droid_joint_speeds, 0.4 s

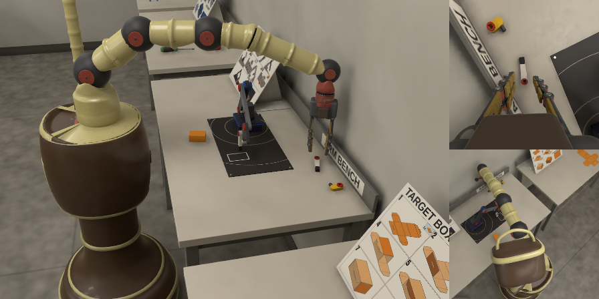R joints 16 53 24 35 -7 68 101, 799 -249 70, -5 -11 -99, -92 40 0, 43. Torso joints 216. Base. Camera 194 -1495 901, 17 83 -53, 98 -20 0

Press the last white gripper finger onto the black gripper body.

[-0.01, -0.02, 0.01, 0.01, 0.00, -0.01, 0.01, 0.68, 0.000, 0.000, 0.000, 0.000]
